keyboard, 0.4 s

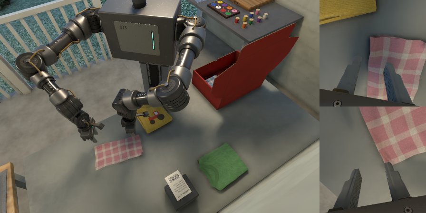R -397 913 450, 5 100 0, 9 -1 -100, 38. L -192 914 482, -4 100 0, 9 0 -100, 37. Base. Camera 1777, -4 82 58, 100 5 0

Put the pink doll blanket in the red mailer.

R> d21 r16 w3 e14 l1 z4 L> a6 r15 s50 e13 j1 z8
